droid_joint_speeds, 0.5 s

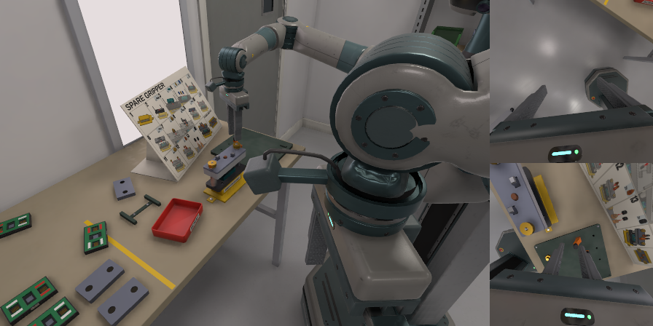R joints 106 48 -104 108 -81 85 31, 580 -271 114, 0 0 -100, 45 -89 0, 37. L joints -14 125 24 113 123 -83 32, 462 428 276, 0 0 -100, 0 -100 0, 128. Torso joints 603. Base. Camera 563 588 604, -2 -81 -59, -100 3 -1

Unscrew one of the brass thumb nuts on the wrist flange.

[0.19, -0.29, -0.06, -0.03, 0.20, -0.04, 2.07, 0.71, 0.00, 0.00, 0.00, 0.00, 0.00, 0.00, 0.00, 0.00, 0.001, 0.000, 0.000, 0.000]
